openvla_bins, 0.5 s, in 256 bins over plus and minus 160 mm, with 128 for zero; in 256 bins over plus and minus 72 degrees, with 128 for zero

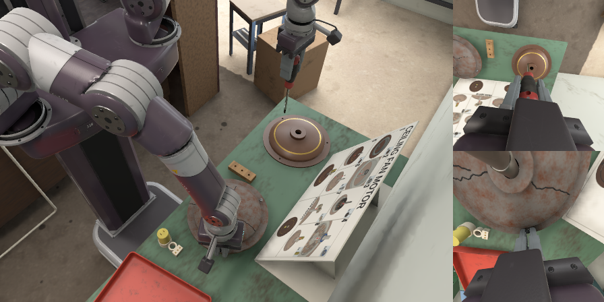R -12 238 833, 0 60 80, 99 12 -9, 8. L 168 -211 901, 0 60 80, 67 -59 45, 33. Base. Camera 865, 0 -60 -80

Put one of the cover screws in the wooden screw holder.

128 122 120 128 128 128 1 128 128 128 128 128 128 63 128 128 128
